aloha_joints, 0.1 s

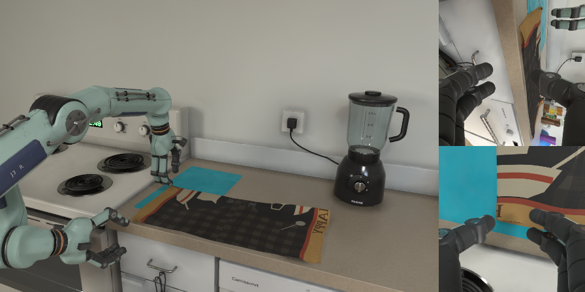R joints -6 61 -21 40 -23 76 155, 849 -278 78, 26 -1 -97, -97 -1 -26, 47, tips 0 -36 177, 15 34 178, -15 33 178. L joints -28 80 40 106 75 -108 162, 529 -298 21, 89 -23 -39, 38 -10 92, 52, tips 0 38 176, 15 -36 178, -15 -37 178. Torso joints 486. Camera -138 -862 569, 88 35 -32, 38 -93 1
[-0.492, 1.394, 0.696, 1.850, 1.305, -1.892, 2.832, 0.34, 0.000, 0.038, 0.176, 0.015, -0.036, 0.178, -0.015, -0.037, 0.178, -0.113, 1.066, -0.358, 0.701, -0.401, 1.323, 2.707, 0.31, 0.000, -0.036, 0.177, 0.015, 0.034, 0.178, -0.015, 0.033, 0.178, 0.486]

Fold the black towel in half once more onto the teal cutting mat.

[-0.492, 1.394, 0.695, 1.849, 1.304, -1.891, 2.831, 0.34, 0.000, 0.038, 0.176, 0.015, -0.036, 0.178, -0.015, -0.037, 0.178, -0.077, 1.148, -0.353, 0.562, -0.401, 1.380, 2.676, 0.31, 0.000, -0.036, 0.177, 0.015, 0.034, 0.178, -0.015, 0.034, 0.178, 0.486]
